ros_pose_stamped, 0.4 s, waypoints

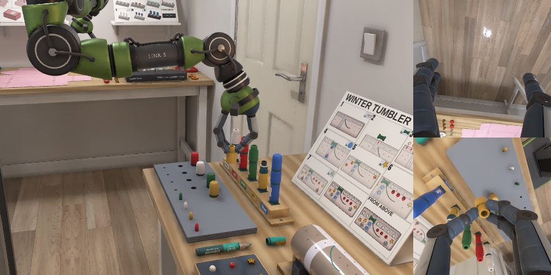R 490 -289 154, -8 6 -99, -87 49 10, 9, tips 0 -13 145, 12 14 147, -12 12 147. L 254 741 238, 0 0 -100, -100 0 0, 126, tips 0 75 145, 12 -74 147, -12 -74 147. Base. Camera 72 -1178 519, 34 88 -33, 93 -36 2
right_pose: {position: {x: 0.4902, y: -0.2890, z: 0.1542}, orientation: {x: 0.504, y: -0.862, z: -0.046, w: 0.022}}
right_gripper: {position: 0.0086}
right_thumb: {thumb_x: 0.0000, thumb_y: -0.0127, thumb_z: 0.1446}
right_index: {index_x: 0.0115, index_y: 0.0137, index_z: 0.1465}
right_middle: {middle_x: -0.0115, middle_y: 0.0123, middle_z: 0.1465}
left_pose: {position: {x: 0.2537, y: 0.7410, z: 0.2381}, orientation: {x: 0.707, y: -0.707, z: 0.000, w: 0.002}}
left_gripper: {position: 0.1261}
left_thumb: {thumb_x: 0.0000, thumb_y: 0.0752, thumb_z: 0.1454}
left_index: {index_x: 0.0115, index_y: -0.0741, index_z: 0.1465}
left_middle: {middle_x: -0.0115, middle_y: -0.0741, middle_z: 0.1465}
base: {forward: 0.0000, left: 0.0000, turn_left: 0.000}

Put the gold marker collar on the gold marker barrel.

right_pose: {position: {x: 0.5525, y: -0.2828, z: 0.1611}, orientation: {x: 0.569, y: -0.820, z: -0.048, w: 0.022}}
right_gripper: {position: 0.0000}
right_thumb: {thumb_x: 0.0000, thumb_y: -0.0065, thumb_z: 0.1425}
right_index: {index_x: 0.0115, index_y: 0.0066, index_z: 0.1437}
right_middle: {middle_x: -0.0115, middle_y: 0.0054, middle_z: 0.1436}
left_pose: {position: {x: 0.2533, y: 0.7409, z: 0.2381}, orientation: {x: 0.707, y: -0.707, z: 0.000, w: 0.002}}
base: {forward: 0.0002, left: 0.0001, turn_left: 0.000}
